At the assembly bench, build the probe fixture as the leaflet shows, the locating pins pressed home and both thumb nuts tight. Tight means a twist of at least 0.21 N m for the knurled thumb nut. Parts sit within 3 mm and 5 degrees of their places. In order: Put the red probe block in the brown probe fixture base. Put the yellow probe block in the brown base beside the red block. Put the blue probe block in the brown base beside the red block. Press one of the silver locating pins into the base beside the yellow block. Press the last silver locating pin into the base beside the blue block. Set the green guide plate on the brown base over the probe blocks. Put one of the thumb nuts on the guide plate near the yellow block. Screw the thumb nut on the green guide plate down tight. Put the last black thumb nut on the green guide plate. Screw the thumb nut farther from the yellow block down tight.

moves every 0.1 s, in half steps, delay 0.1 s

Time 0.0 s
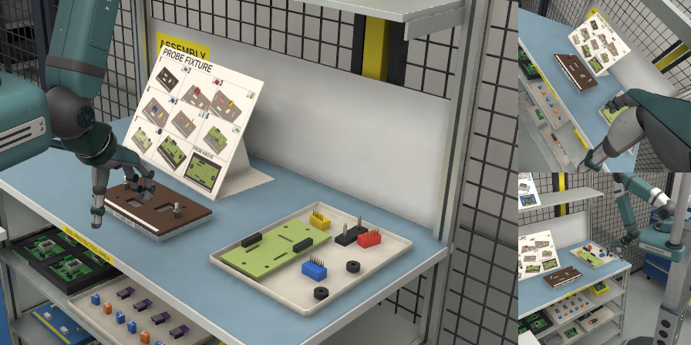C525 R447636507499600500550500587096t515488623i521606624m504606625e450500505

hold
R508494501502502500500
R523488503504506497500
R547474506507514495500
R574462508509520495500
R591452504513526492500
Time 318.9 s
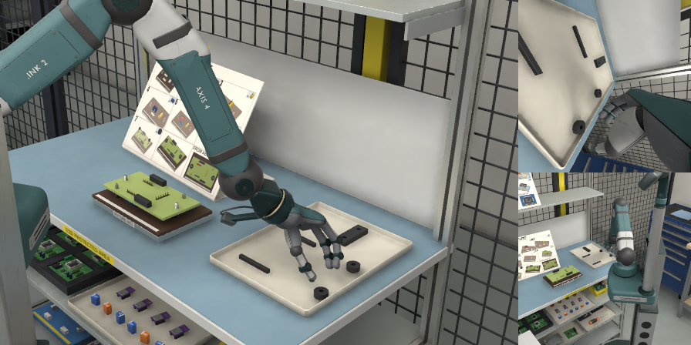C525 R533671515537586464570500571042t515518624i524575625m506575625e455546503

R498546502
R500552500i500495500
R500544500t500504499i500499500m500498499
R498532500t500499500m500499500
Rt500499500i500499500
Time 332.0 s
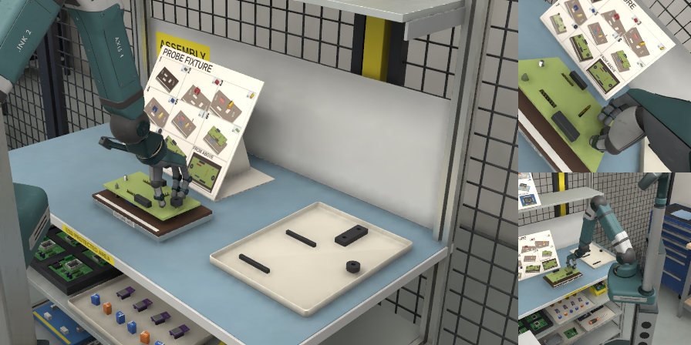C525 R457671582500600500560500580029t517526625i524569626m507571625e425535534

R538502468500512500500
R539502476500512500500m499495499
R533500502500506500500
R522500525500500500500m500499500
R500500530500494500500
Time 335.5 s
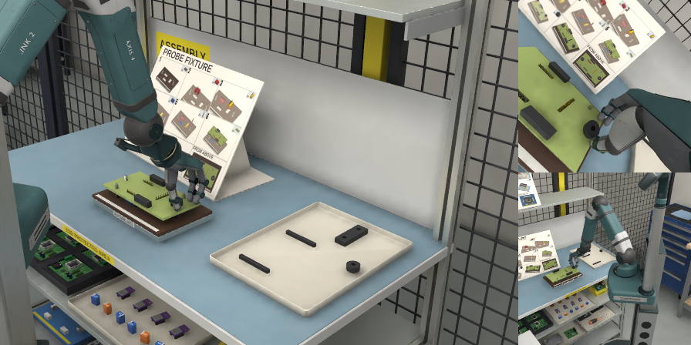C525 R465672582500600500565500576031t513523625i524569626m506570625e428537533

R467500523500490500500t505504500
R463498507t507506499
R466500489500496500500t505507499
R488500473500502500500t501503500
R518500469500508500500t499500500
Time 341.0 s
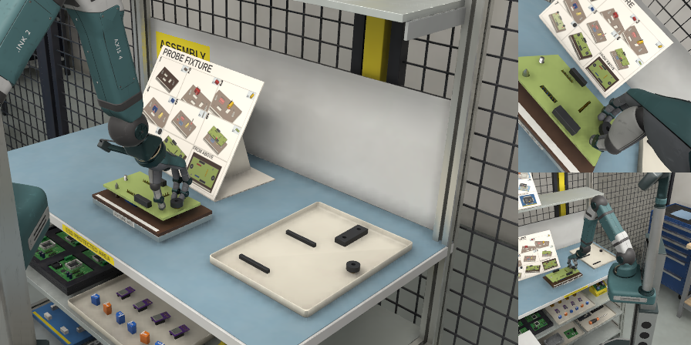C525 R458672581501600500562499578031t516525625i523569625m507573627e425536534

R536500495m499496498
R527500519m500499499
R506500529498496500500i500498500
R485500526500492500500
R473500524500492500500i500500501
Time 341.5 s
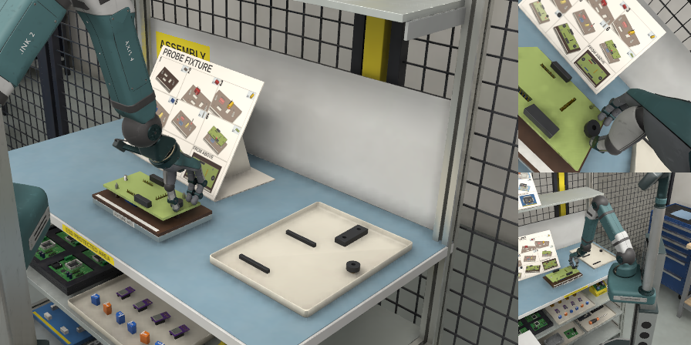C525 R465672582500600500565500576031t513523625i524569625m507569625e428537533

R469500522500492500500t505504499i500501500
R465500507500492500500t506506499
R466498489t504507499
R488500473500502500500t501503500
R518500469500508500500t499500500
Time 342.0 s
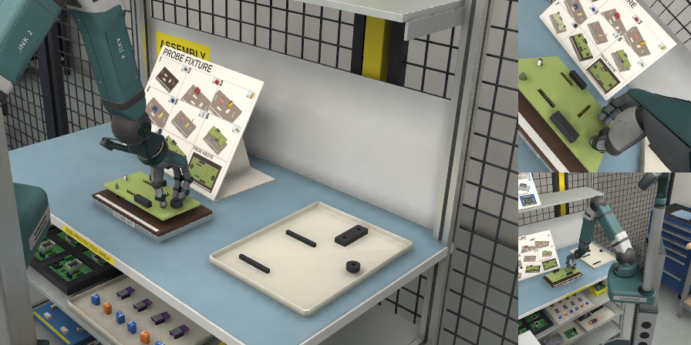C525 R457672584500600500560500580029t516525624i524569625m507569625e425536535

R536502469500512500500m499499500
R538502470500512500500
R535500493500508500500t499499500i500498500m499496499
R529500518m500499500
R519500522
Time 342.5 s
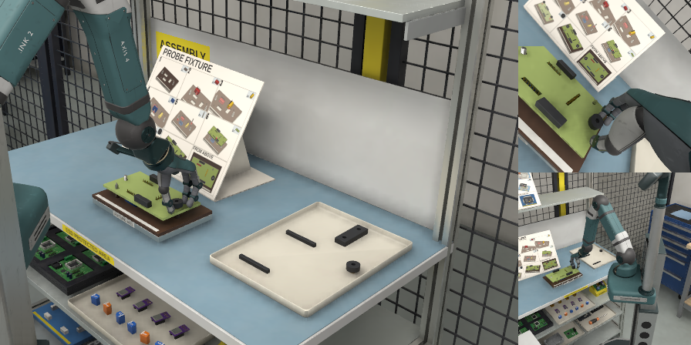C525 R463672578500600500566500575031t515525624i524571625m506569625e428536532

hold
hold
R500498500500500500500
hold
hold
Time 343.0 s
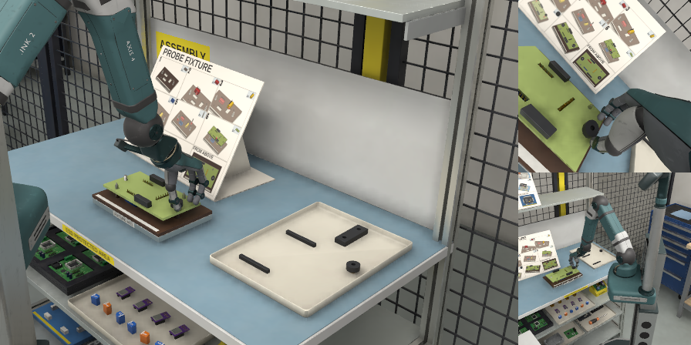C525 R466672581500600500566500575031t515524624i524569625m506569625e428537533

R498500500500496498500
R496502501497490494500t501501500
R492502501495484491500
R488500502492478487500
R486500504492474485500
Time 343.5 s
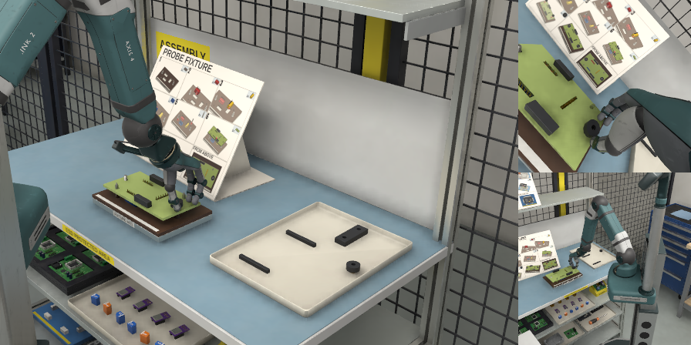C525 R465672581504600498561499579030t515524624i524569625m506569625e428537533

R486500502492472483500t501501501
R484502502492470483500
R484500504492470483500t501501500
R486502502492472483500
R486502502492476485500
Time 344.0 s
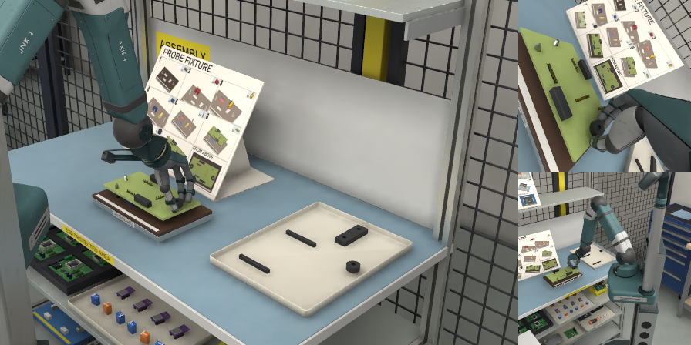C525 R462672582520598493539499592030t515524625i524569625m506569625e426537535

R488502502494480489500
R492502501497488492500
R498502500497494496500i500501500
Rt499500500
hold
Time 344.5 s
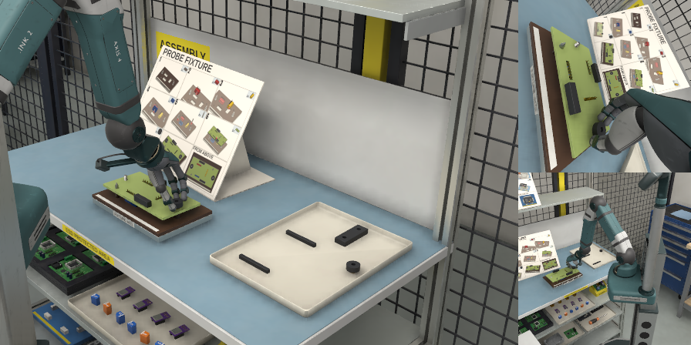C525 R461672582530595493525500597029t516525624i524569625m506569625e425537536

Rt500505500i500496500m500495500
hold
Rt500501500i500496500m500495500
Ri500495500m500495500
Rt500500499i500495500m500495500
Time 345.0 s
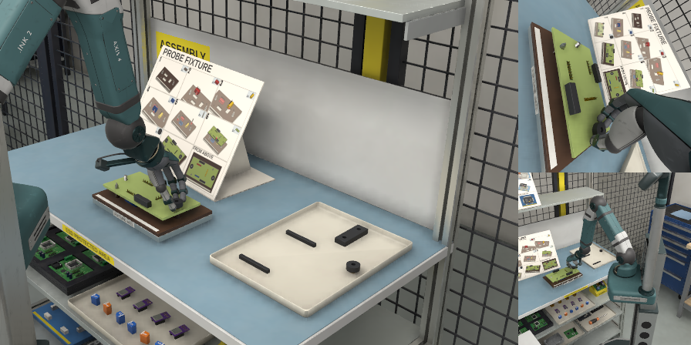C525 R460672582530595492525500597024t515525625i523565625m506563626e425537536

Ri500495500m500499500
Ri500494500
Rt500501500i500494500
Rt500502500i500499499m500498499
Rt501518496i499492497m500491497
Rt503533489i498485494m499485493
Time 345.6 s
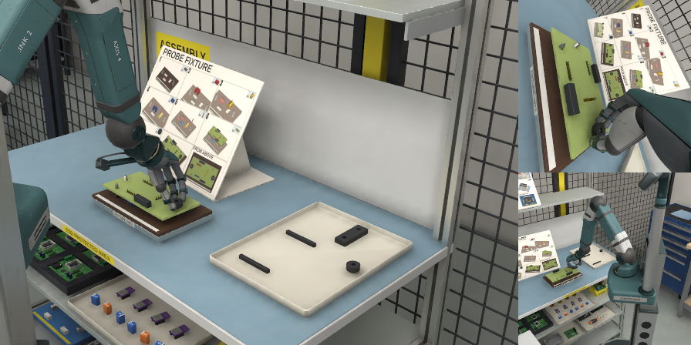C525 R460672582530595493525500597023t515524625i524561626m506563626e425537536

Rt505541481i497480491m499480490
hold
Rt504540481i495479491m497478489
Ri495481492
R500502498t505540481m496478489
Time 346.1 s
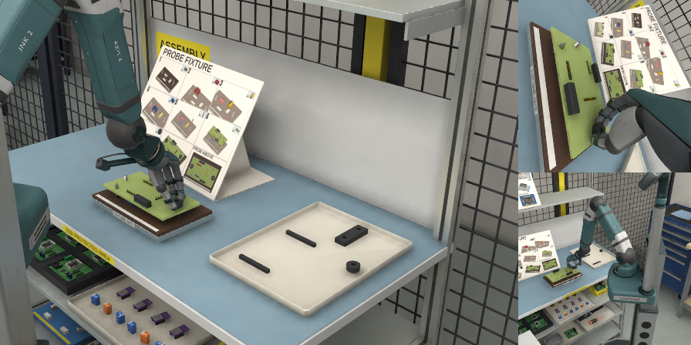C525 R460672582530595492525500597018t515528624i524559625m509561625e425537536

R504502499500502502500i498478490
R504502499503510508500
R504502499504520516500
R508500497507528519500
R508500497509530521500
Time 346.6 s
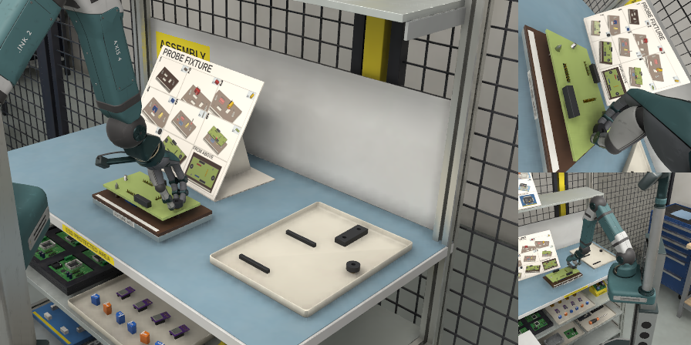C525 R460672582525597492531500595017t517528624i518561625m504560625e425537535

R506500497509530519500t500539481i502477490m501480489
R505500495509530519500
R505500495511532519500
R505500495513532518500t498538482i502476490m503481490
R505500493514532516500
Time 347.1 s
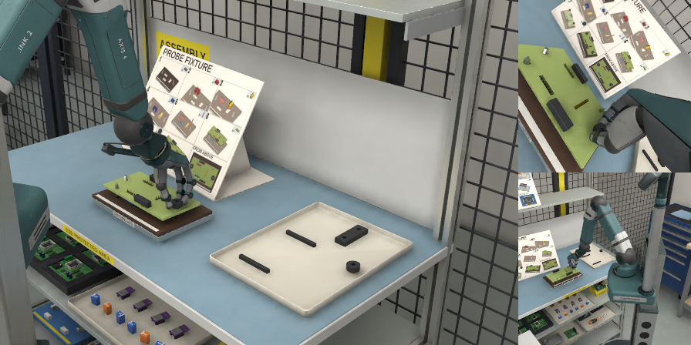C525 R461672582506600496555500584016t519529624i517561625m501559624e426536534

R503502494514532516500t496538482
R501502496514532516500i496481491m497480490
R501502496514530516500t499540481i495483493
R501502494516530516500
R503502494516530514500t506539482m493477489
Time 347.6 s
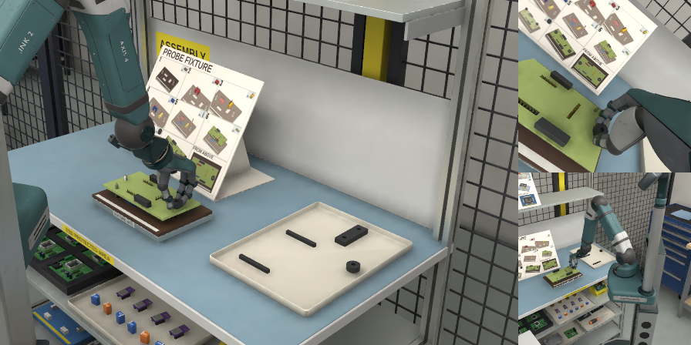C525 R461672582493599509575499566017t510529624i524558625m511562625e427537534

R503502494518528514500
R503502492518528512500t510538483m493475488
R503502492520528511500t512538482i497483492
R501504492518524512500
R501504494511516507500
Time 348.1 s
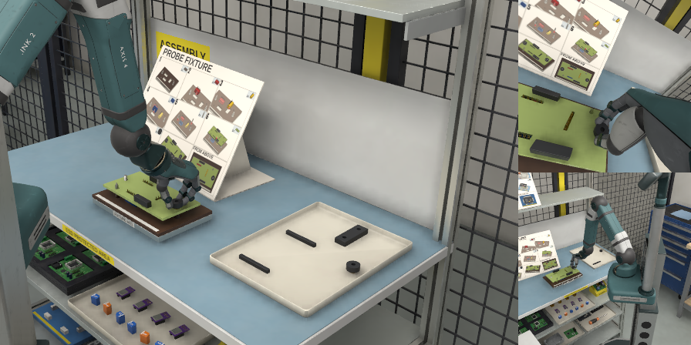C525 R461672582487595529590499544016t511529623i526557625m509563626e429538534

R499502496
Rt509539481i494485493m496475487
R500502498500502502500
hold
R498502498t507540481i494483492
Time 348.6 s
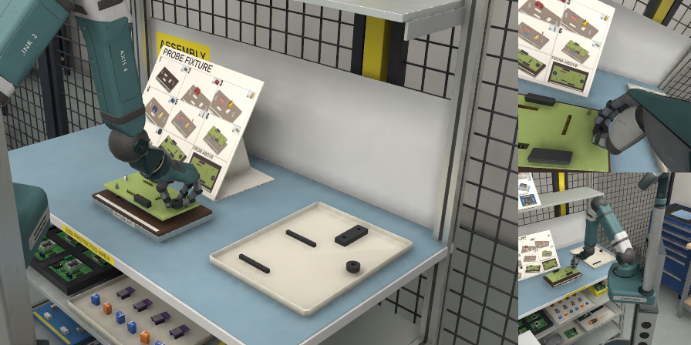C525 R461672582487594532592499540017t514528624i526557625m508562625e430538534

R500500500500500500500
Ri495482492m497477489
hold
hold
Rt503536485i497484493m500483492
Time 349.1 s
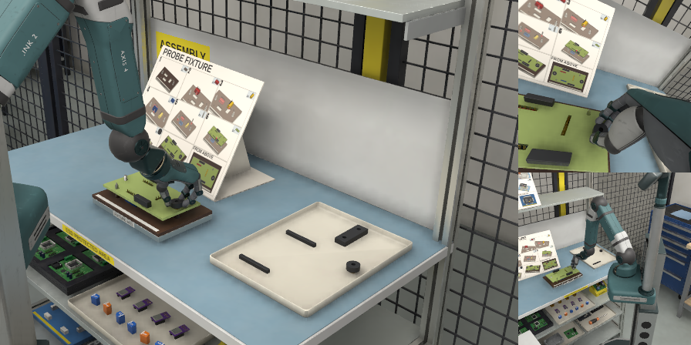C525 R462672582487594532592499540016t518528624i524558625m505559624e430539534

Rt500516496i499493498m501493498
R498500498t499499500i500501500m500501500
Rt499498500i500503500m500503500
Rt499496499i500505500m499505500
Rt498495499i500510499m500509500
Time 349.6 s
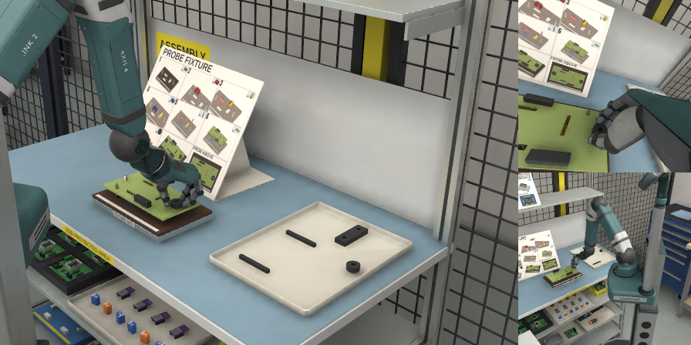C525 R462672581487594532592499540021t519525625i524561626m505561625e430539534

Rt497497500i500510500m501510501
Rt497500500i500506500m501509501
Rt498502500i500501500m501507500
Rt499502500m501504501
hold
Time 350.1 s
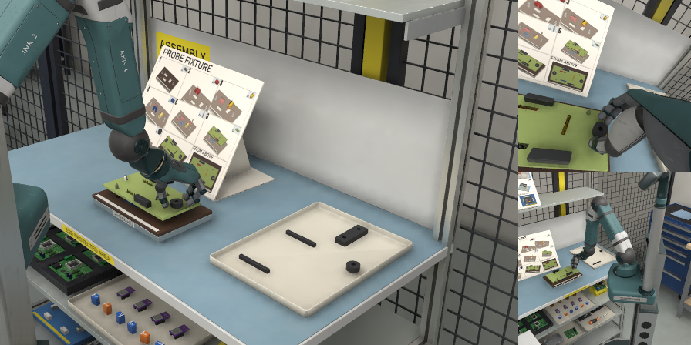C525 R461672581487594532592499540035t515522624i524571625m506573625e430538534

Rm501499501
Rt500501500
Ri500499500m500497500
R500502500498496498500t500504499i500498500m499498499
R498502502495492495500t501513497i499494499m499494498
R498500502491484491500t502521495i499490498m499490497
R499498504488478488500t501519495i499492498
